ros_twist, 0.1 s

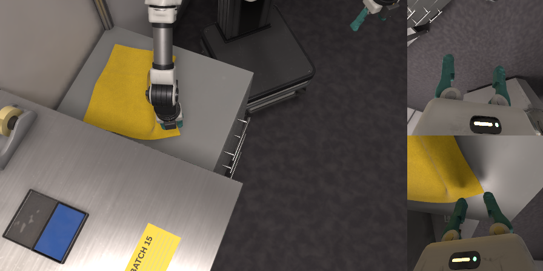R 381 -526 174, -1 3 -100, 26 97 3, 30. L 400 53 385, 0 0 -100, 0 100 0, 72. Camera 843 -607 1207, -35 14 -93, 39 92 -1

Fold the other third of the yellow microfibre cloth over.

right_twist: {linear: {x: 0.020, y: 0.000, z: -0.003}, angular: {x: -0.03, y: -0.02, z: 0.05}}
right_gripper: {position: 0.030}
left_twist: {linear: {x: 0.005, y: 0.000, z: -0.002}, angular: {x: 0.00, y: 0.00, z: 0.00}}
left_gripper: {position: 0.072}
